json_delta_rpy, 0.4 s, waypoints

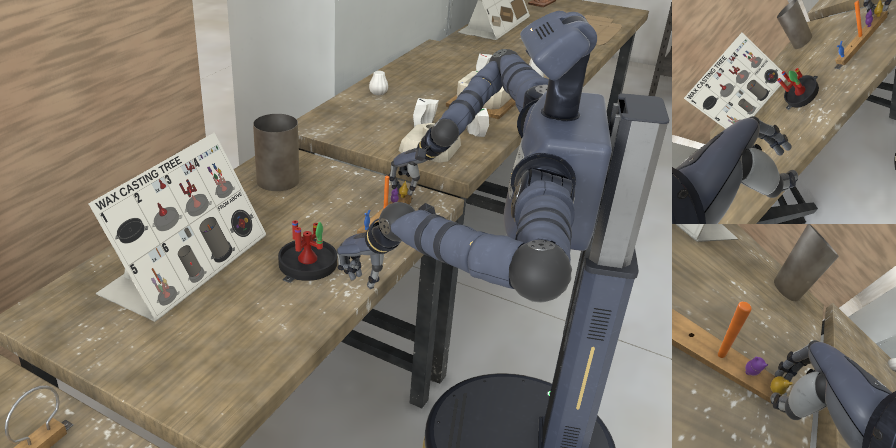R 415 -290 848, 0 0 -100, 95 -32 0, 20, tips 15 26 124, 24 61 126, 6 61 125, -10 40 65, -21 39 59. L 406 301 963, 1 0 -100, -82 57 -1, 30, tips 15 -24 124, 24 -69 126, 6 -70 125, -10 -41 66, -21 -39 60. Base. Camera 160 1525 1887, 20 -82 -54, -97 -24 0

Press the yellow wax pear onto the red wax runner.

{"right": {"position": {"x": 0.9, "y": -0.4, "z": 1.9}, "grip": 0.05, "thumb": {"thumb_x": 1.7, "thumb_y": 17.9, "thumb_z": -5.1}, "index": {"index_x": -1.2, "index_y": -8.1, "index_z": -2.7}, "middle": {"middle_x": 0.0, "middle_y": -6.0, "middle_z": -3.0}, "ring": {"ring_x": 0.0, "ring_y": 0.0, "ring_z": -4.2}, "little": {"little_x": 0.6, "little_y": 0.0, "little_z": -4.7}}, "left": {"position": {"x": -0.4, "y": 0.0, "z": 0.3}, "grip": 0.32, "thumb": {"thumb_x": 0.1, "thumb_y": 0.1, "thumb_z": 0.0}, "ring": {"ring_x": 0.0, "ring_y": -0.1, "ring_z": 0.0}, "little": {"little_x": 0.2, "little_y": 0.1, "little_z": 0.0}}}
